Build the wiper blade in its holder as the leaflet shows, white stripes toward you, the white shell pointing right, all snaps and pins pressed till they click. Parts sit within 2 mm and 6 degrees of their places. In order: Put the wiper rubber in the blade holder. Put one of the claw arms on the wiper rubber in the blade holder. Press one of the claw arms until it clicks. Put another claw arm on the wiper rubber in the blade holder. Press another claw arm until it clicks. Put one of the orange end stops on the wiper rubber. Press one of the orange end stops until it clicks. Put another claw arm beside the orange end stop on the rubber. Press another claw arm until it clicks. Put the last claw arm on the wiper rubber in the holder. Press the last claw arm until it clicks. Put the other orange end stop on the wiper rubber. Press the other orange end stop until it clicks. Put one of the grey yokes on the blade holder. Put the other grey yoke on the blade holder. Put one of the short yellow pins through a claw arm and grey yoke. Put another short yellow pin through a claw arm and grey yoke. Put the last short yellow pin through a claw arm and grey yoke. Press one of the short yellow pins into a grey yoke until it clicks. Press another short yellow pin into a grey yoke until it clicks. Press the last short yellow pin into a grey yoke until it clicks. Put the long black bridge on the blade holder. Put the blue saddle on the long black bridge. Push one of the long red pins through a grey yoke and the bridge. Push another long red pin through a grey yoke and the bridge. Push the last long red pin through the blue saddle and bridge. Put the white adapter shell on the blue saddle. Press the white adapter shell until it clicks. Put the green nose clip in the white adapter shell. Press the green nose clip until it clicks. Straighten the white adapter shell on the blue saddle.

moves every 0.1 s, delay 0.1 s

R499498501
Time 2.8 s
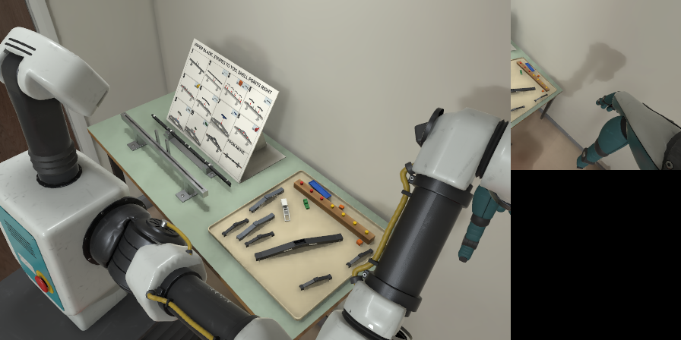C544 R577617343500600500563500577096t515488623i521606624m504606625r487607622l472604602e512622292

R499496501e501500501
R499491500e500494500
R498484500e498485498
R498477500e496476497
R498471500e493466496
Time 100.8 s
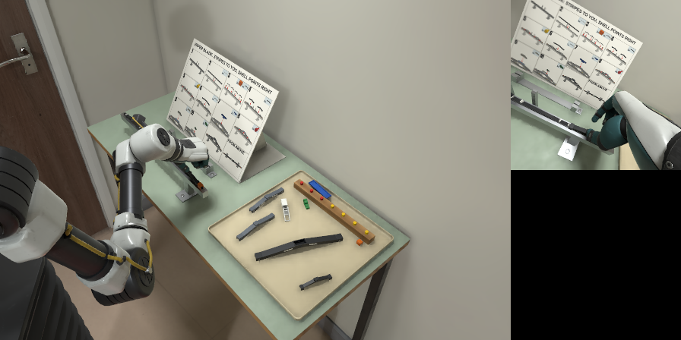C544 R456702468493597521578492562005t515532624i516562626m506542573r490541565l478539559e436678364

R500506501m500501501
R499506500
R499506499
R499506499
Rt500498501
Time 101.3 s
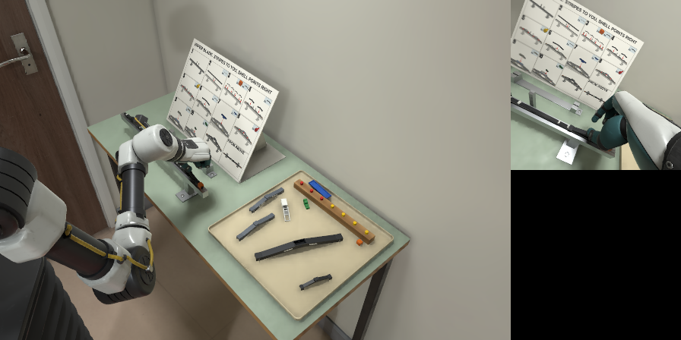C544 R456703469493597522578491562004t515534624i516561626m506543574r490541566l478539559e436678365

Rt500497502
Rt500496502
Rt499495502
R499505500t499494501
R499504500
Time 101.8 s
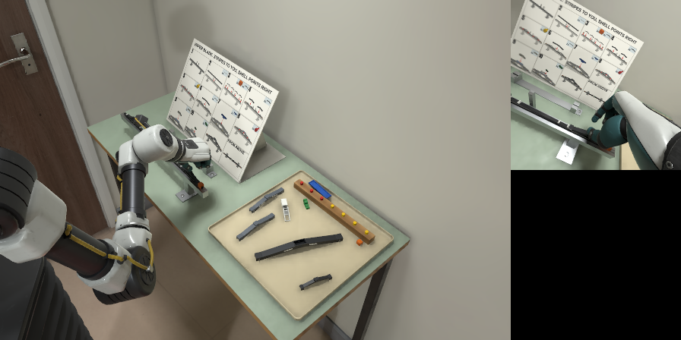C544 R457703469493597522578491562003t516535624i516561626m506544574r490541566l478539559e437678365

R499501499t499494501
R501495497499502500500t499494501
R505490494498504502500
R515488485496510505500
R526491475494517509500t500502500
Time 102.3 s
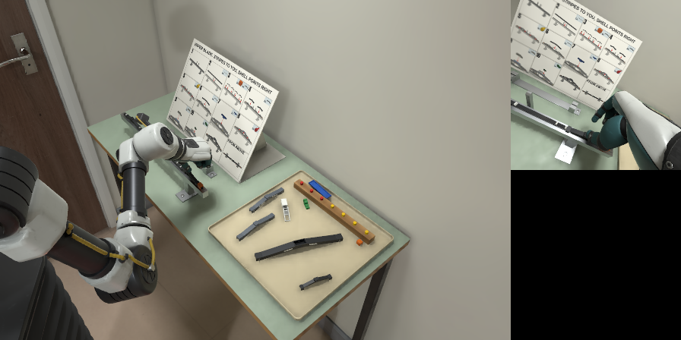C544 R458702468493598520579493561009t515529625i516561626m506544574r490541566l478539559e438678365

R537497465492523511500t500503500
R545502459491527511500t500503499
R548505456491528510500t500502499
R548506454491529508500
R548505453492529506500
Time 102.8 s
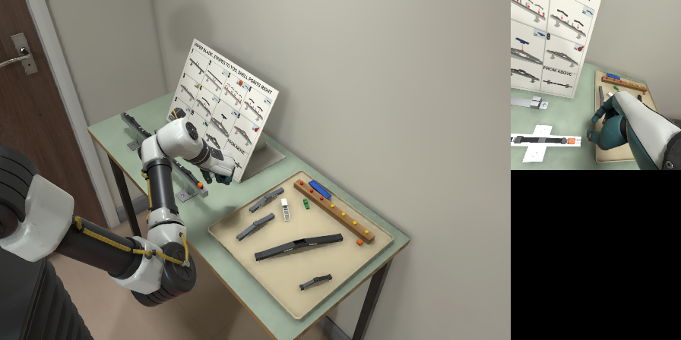C544 R475702451483598513595513527006t515531624i516561626m506544574r490541566l478539559e459669358

R548505453492529505500
R548505453492530503500
R546506454493530502500
R546506454493530501500
R546506454493530500500
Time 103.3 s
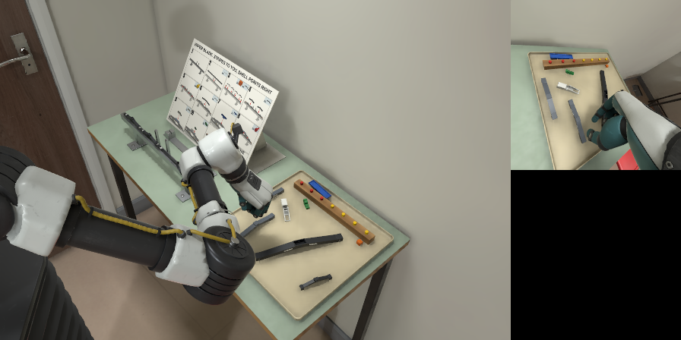C544 R499706428481598511595521476006t515532624i516561626m506544574r490541566l478539559e485643348

R545505454492531498500
R546505453492532497500
R544505455492532495500
R541504458493531494500
R533506462493530494500
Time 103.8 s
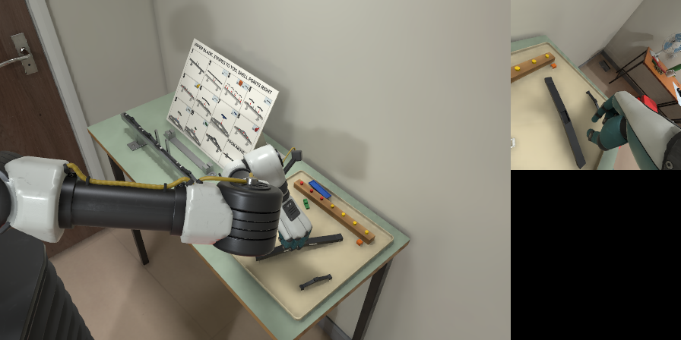C544 R522710406489599507570513430006t515532624i516561626m506544574r490541566l478539559e495619350

R527505468493526493500
R516505478495519495500
R508503488497512496500
R502500494498506497500
R499499498
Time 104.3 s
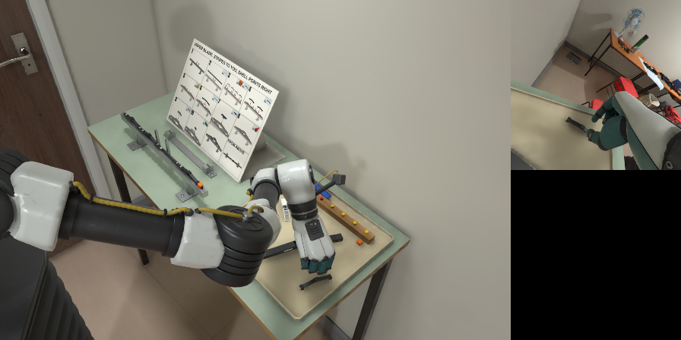C544 R535713393499600501539501408006t515532624i516561626m506544574r490541566l478539559e490634349

hold
hold
R499498499
hold
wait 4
R497497499
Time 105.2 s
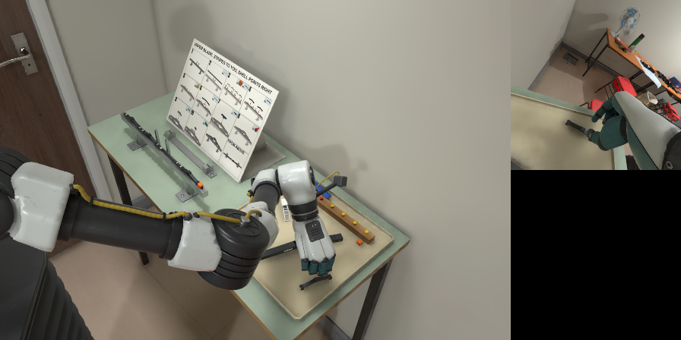C544 R535713392500600500537500407006t515532624i516561626m506544574r490541566l478539559e489636349

hold
hold
hold
R499501500t500498500i499503500
R499507500
R499515499t500498500
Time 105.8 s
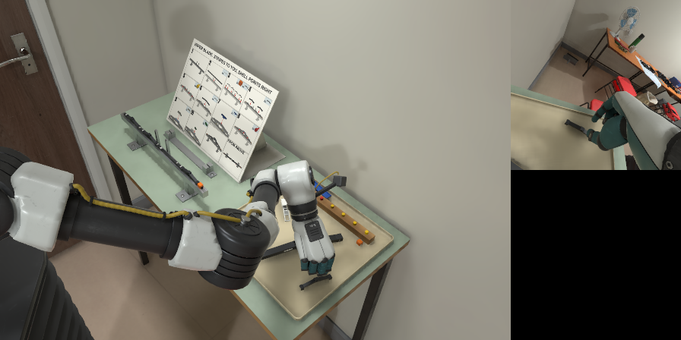C544 R535713392501600500537500407006t515531624i516562626m506544574r490541566l478539559e489636349

R499520500
R498521500
R497518500500499500500
R498512499
R499507499
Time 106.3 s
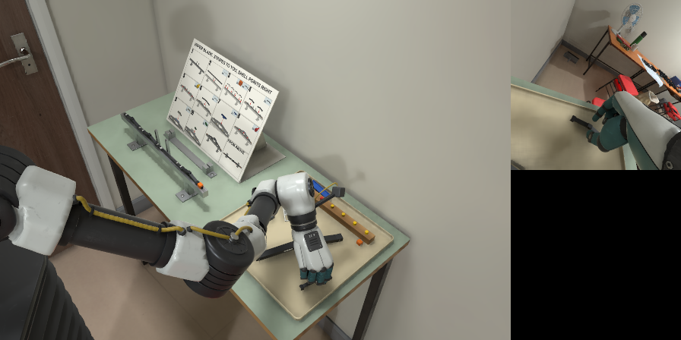C544 R535723392500600500538500407009t515529624i515564626m506544574r490541566l478539559e482648352

R499502500
hold
hold
hold
Rt500505500i501494500
hold
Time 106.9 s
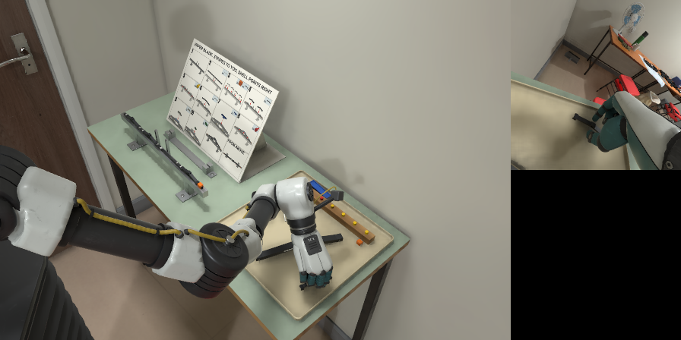C544 R535725392500600500538500408009t515530624i515564626m506544574r490541566l478539559e480650353

Rt500505500i501494500
Rt500504500i500494500
Rt500504500i500494500
Rt500504500i501494499
Rt500503499
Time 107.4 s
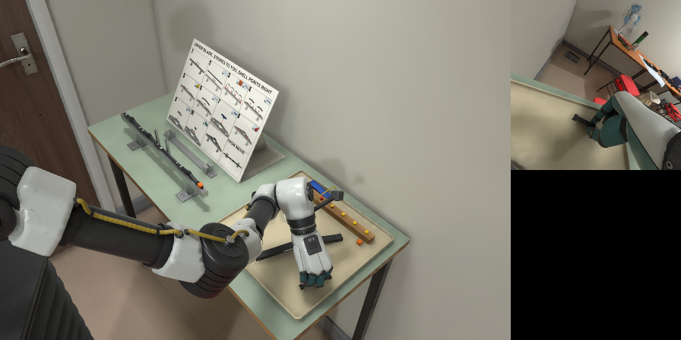C544 R535725392500600500538500408000t515536625i516556627m506544574r490541566l478539559e480650353

R498496500t501507497i502491496m500500498r500500498l500501499
R498493501500499500500t502512495i502488495m500500497r500500497l501500497
R497488502500496500500m500500497l501501497
R491484507500490500500i501490496m500500497r500500497
R483480515500481500500t502511497m500500497r500500497l501501498
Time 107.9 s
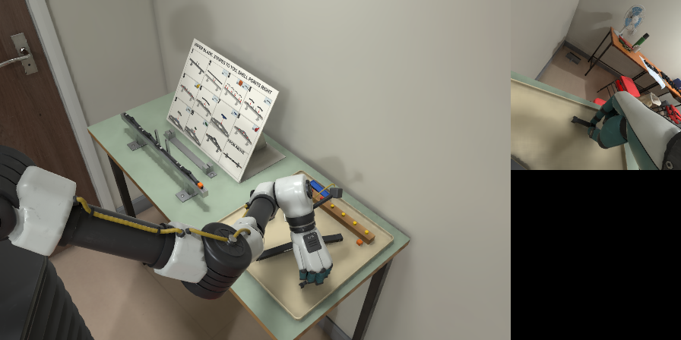C544 R535724393500600500540500408000t515536624i517553625m506544571r490541563l479539557e481648352

R472478525500473500500m500500497l500500498
R462477535500468500500i502489496m500500497r500500497l500500498
R455476542500467501500
R451476547500467501500m500500497r500501497l500501498
R450476549500468500500
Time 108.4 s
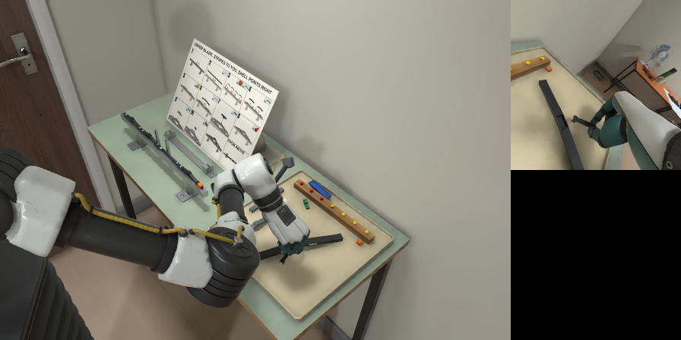C544 R519713408500600500579500438000t515536624i516554625m506544567r490541559l479540554e485644346

R449477551500470500500m500500497l500501498
R449478551500471500500m500501498r499501499
R449479552500472500500
R448480552500472500500
R448481552500473500500
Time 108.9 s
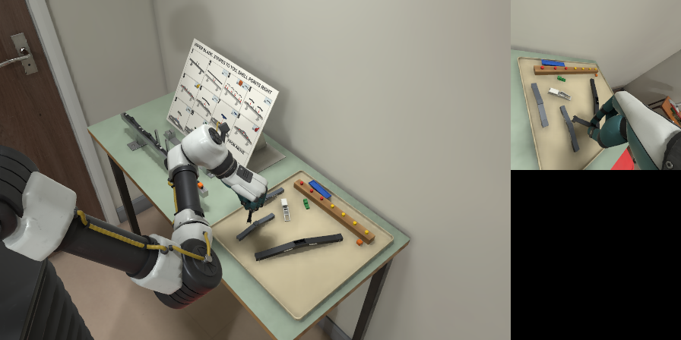C544 R495702433500600499599500484000t515536624i517554625m506545563r490542557l478541551e468663355

R447482551501474500500
R447482551501474500500
R447483550500474500500
R446484551500474500500
R445487550500474500500
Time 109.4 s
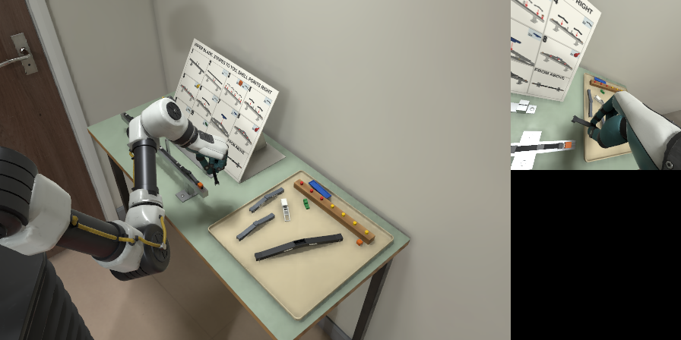C544 R470694458500600499596500527000t515536624i517554625m506545563r490542557l478541551e442673374

R445489549501474500500
R445494547501477501500
R446502545501481501500
R454512537501487500500
R465522527
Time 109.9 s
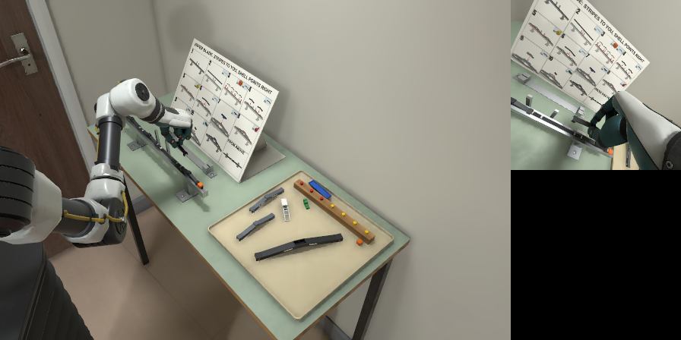C544 R444692482500600499579501561000t515536624i517554625m506545563r490542557l478541551e419670390

R478524516501498500500
R489520507
R496511501
R499505499
hold
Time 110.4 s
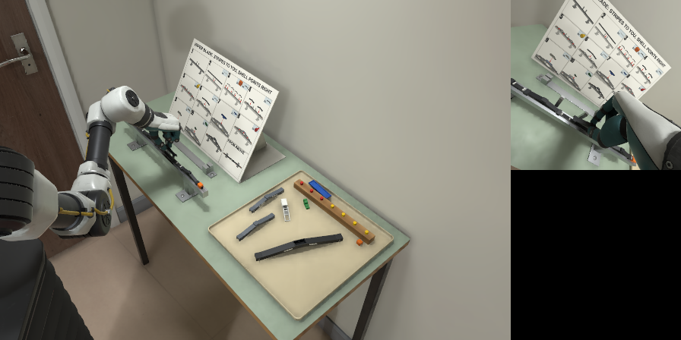C544 R436701488500600500577500564000t515536624i517554625m506545563r490542557l478541551e411668393

R499499499
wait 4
R500498498
hold
hold
hold
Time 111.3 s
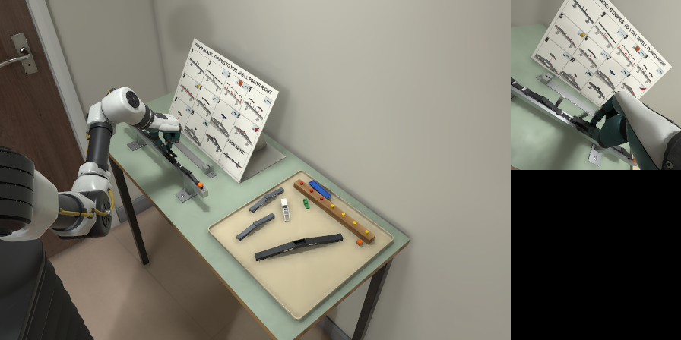C544 R436701488500600500577500564000t515536624i517554625m506545563r490542557l478541551e411668393

Rt502511496i501490496r500501499l501499501
hold
Ri502490496
Rm500500499l501499501
hold
Rl501499501
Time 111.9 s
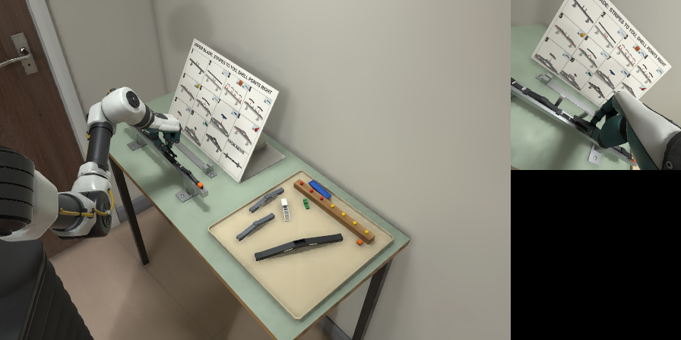C544 R436701488500600500577500564000t515537624i517554625m506545563r490543556l479540552e411668393

hold
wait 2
R499502498502502498500
R498504497503504495500
R497507496504505494500
R497505497504504494500
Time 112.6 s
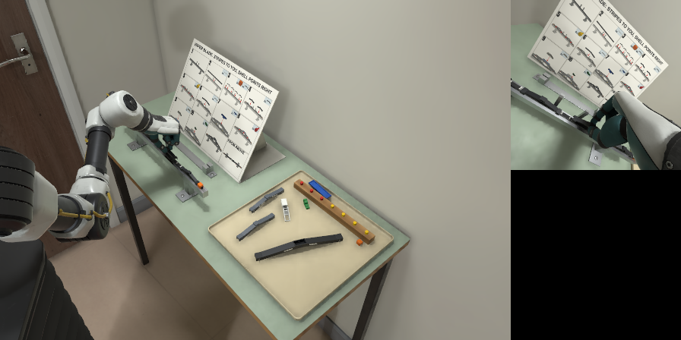C544 R436703487504600502579496561000t515537624i517554625m506545562r490543556l479539553e410669392

R499505498503503496500
R500503499
R501502500501500499500
R501502500
R500502499
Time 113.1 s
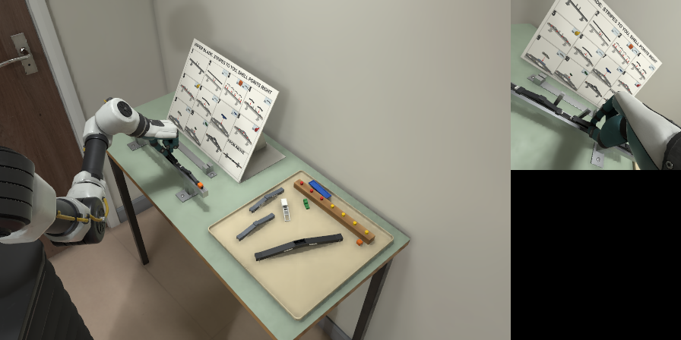C544 R436705488509599506580490558000t515537624i517554625m506545562r490543556l479539553e409670390

R499502499
hold
R499500499
hold
hold
Rt501508497i501492497l500499501
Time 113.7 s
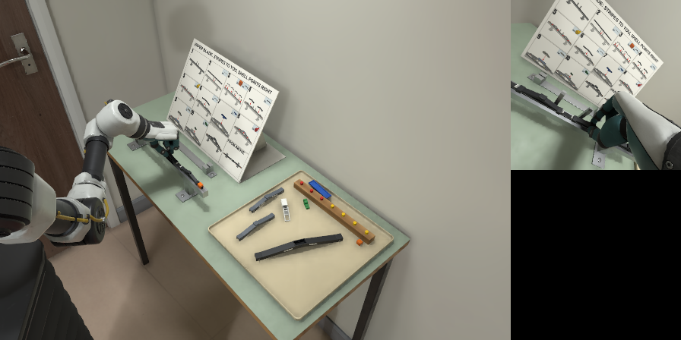C544 R436707488509599506580489559000t515537623i516555625m506545562r490543556l479538553e409670390

R499499499t500503499i500497499l500500501
Rt500499500i500501500l500501500
Rt500497500i500503500l500501500
Rt500496500i500504500
hold
R499498499500500500500t500499500i499504500m500500502r500499502l501500501
Rm500499505r500498503l501499504
Rt500500501m500497506r500498506
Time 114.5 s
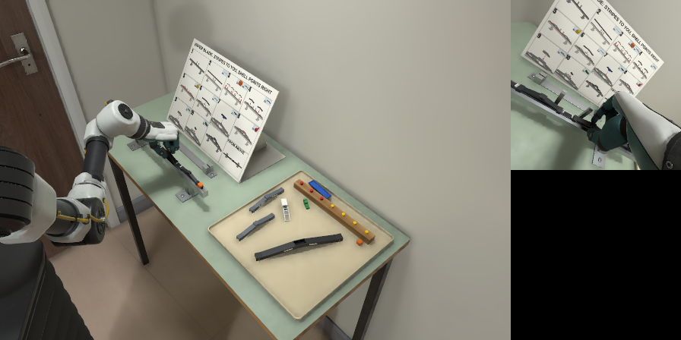C544 R436707488509599506580490559005t515533624i516559626m506545563r490543557l478539553e409670390

R499496499m500499506r500499505
R499493499r500500504l501500502
R500488499m500501504r500500502
R501485500t500499500m500500502r500500502l500500501
R504487503m500500502r500500502l500500501
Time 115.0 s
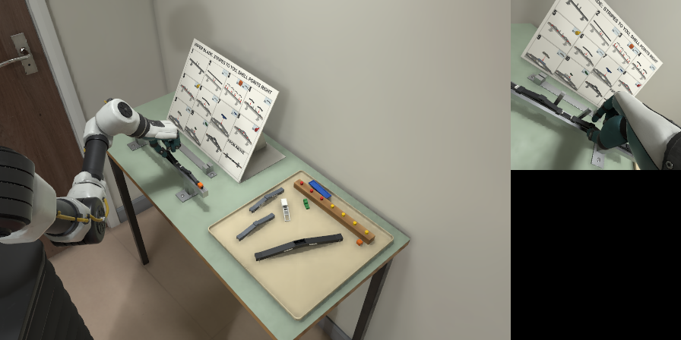C544 R436705487509599506580490559005t515532625i516561626m506543571r490541563l479538558e409670390

R507492506m500500502l500501501
R507498505
R504502503r500499501
R501505500
R499506499
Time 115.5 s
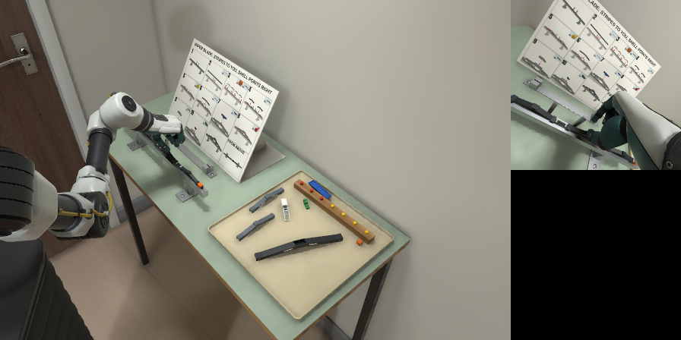C544 R439703490509599505580490559006t515532624i516561626m506543574r490541565l479539559e410668393

R499507498
hold
hold
hold
Rt501498501
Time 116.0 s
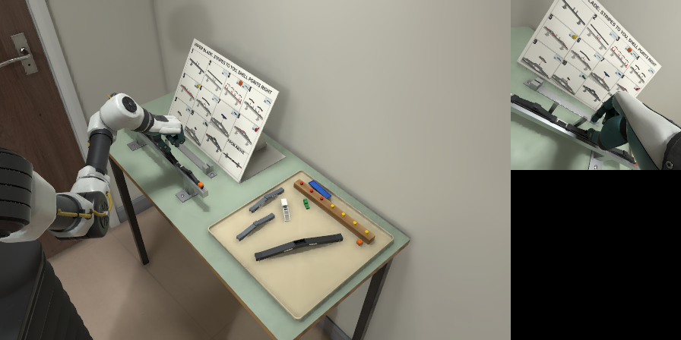C544 R439703490508599506580489559004t515533624i516561626m506543574r490540566l479539559e411668393

hold
hold
Rt501497501
Rt501496501
R499504498
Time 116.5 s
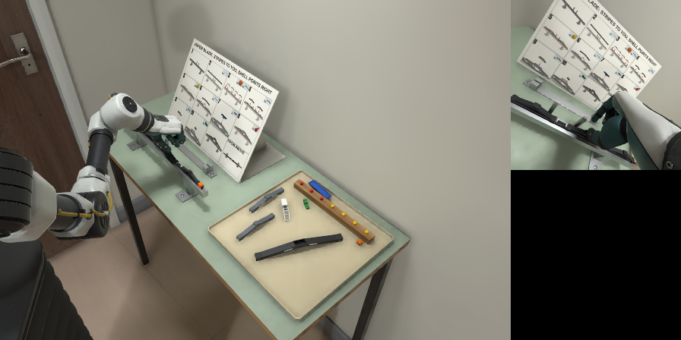C544 R439703490508599506580490559004t515534624i516561626m506543574r490540566l479539559e411668393

R499501498
R502496497t501496501
R506490496499500500500
R519487491499499500500
R532488485499498501500t499501500
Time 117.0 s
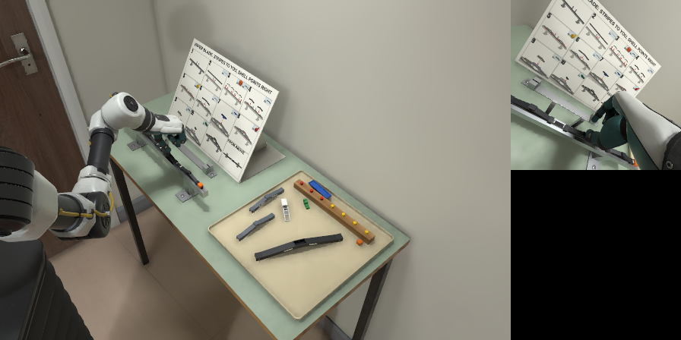C544 R440702489508600505580490559007t516530625i516561626m506543574r490540566l479539559e411668393

R547495478499498502500
R556499474499498502500t499502499
R561502472499498502500
R561504472499498502500
R561506471498499502500
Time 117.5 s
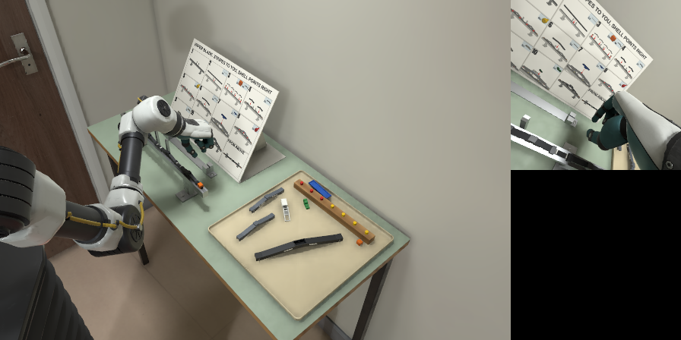C544 R463701480505600504579493561006t515532624i516561626m506543574r490540566l479539559e431671384

R561507470498499502500
R560508470499498501500
R559509471499498501500
R552509474499498502500
R546508478499499502500
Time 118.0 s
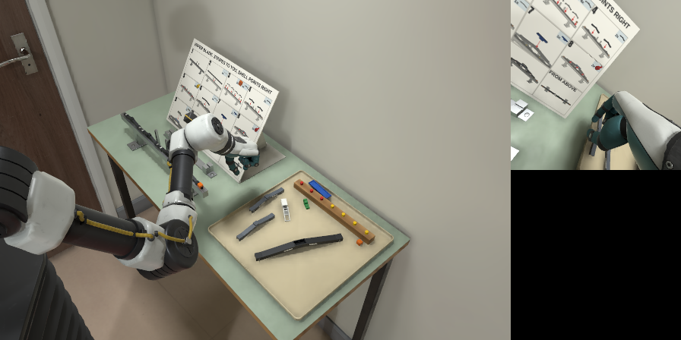C544 R492705466502600501577497564006t515532624i516561625m506543574r490540566l479539559e459666369

R533506484499499501500
R520503490
R508500495500499500500
hold
hold
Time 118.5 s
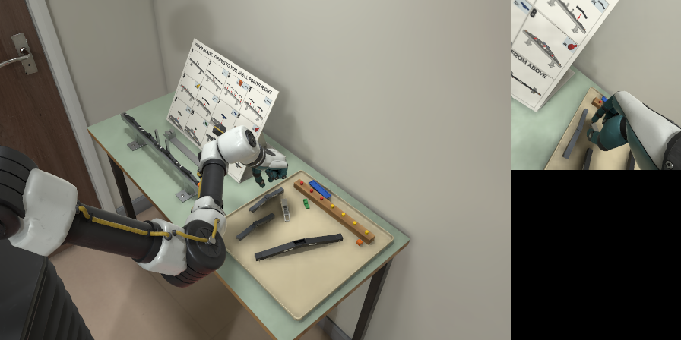C544 R507709458500600500576500565006t515532624i516561626m506543574r490540566l479539559e470659363

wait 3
R499499500
hold
R499499500
hold
hold
B500498497
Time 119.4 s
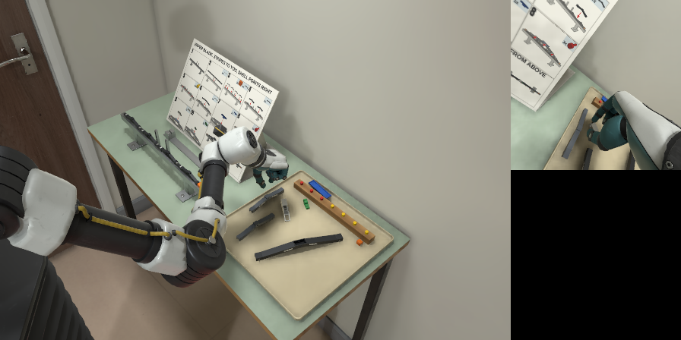C544 R508709459500600500576500565006t515532624i516561626m506543574r490540566l479539559e470659363

B499490486
B497480472
R502500499 B496472462
B496470459
B497474465
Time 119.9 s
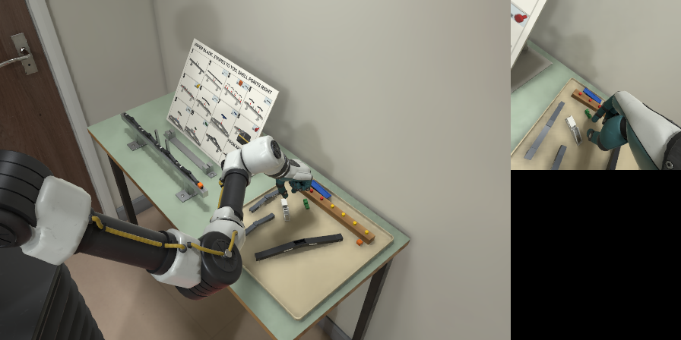C544 R526709446500600500581500559006t515532624i516561626m506543574r490540566l479539559e478659356

B498485479
hold
hold
hold
hold
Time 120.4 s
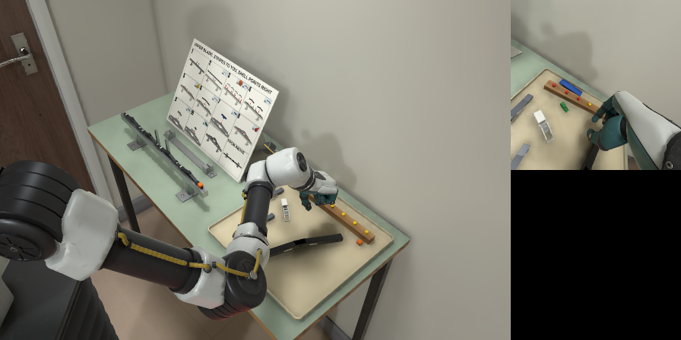C544 R536708437500600500584500554006t515532624i516561626m506543574r490540566l479539559e487659347

hold
hold
hold
hold
hold
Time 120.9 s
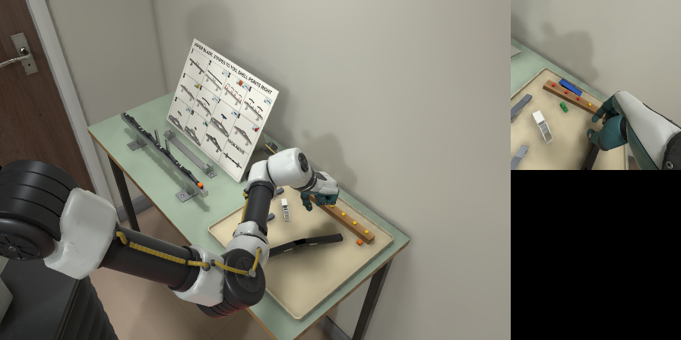C544 R537709437500600500584500554006t515532624i516561626m506543574r490540566l479539559e487659348

hold
hold
R503499497
R509499493
R521499485
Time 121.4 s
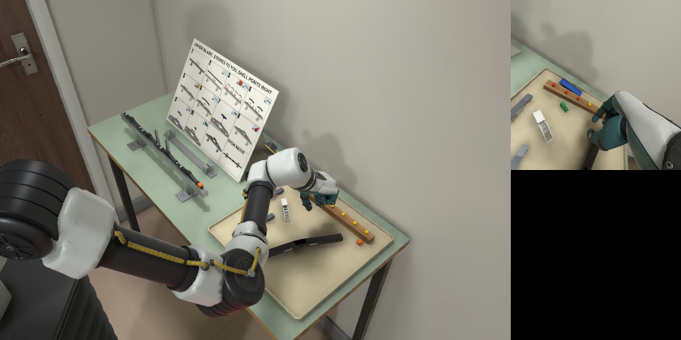C544 R538709437500600500584500554006t515532624i516561626m506543574r490540566l479539559e487659348

R531500477
R542501470
R547503467
R544504470
R537505476
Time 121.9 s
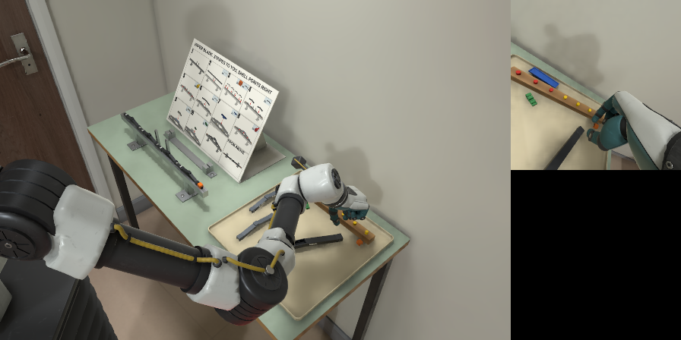C544 R556711425500600500584500554006t515532624i516561626m506543574r490540566l479539559e495650341

R525504484500499500500
R513503491
hold
R500499499
hold
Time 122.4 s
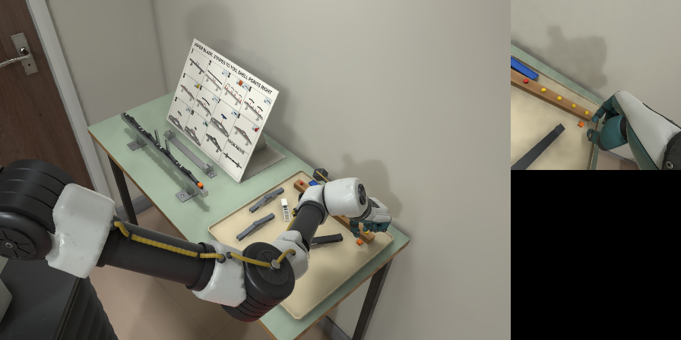C544 R565713419500600500583500555006t515532624i516561626m506543574r490540566l479539559e498647341

hold
hold
R499504500
R499510501
R498516501
R498517501
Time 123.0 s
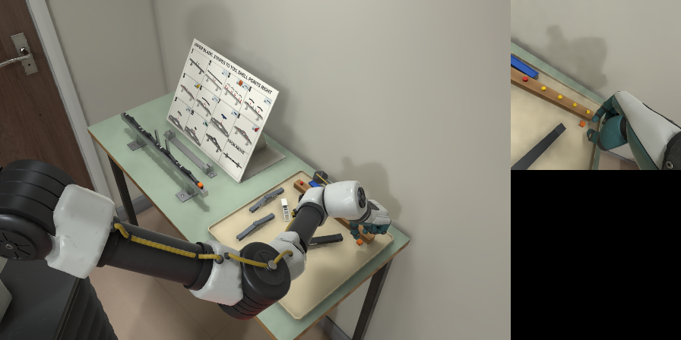C544 R566716419500600500583500555006t515532624i516561626m506543574r490540566l479539559e496649342

R498516500
R499513500
R498509500
R498506500
hold
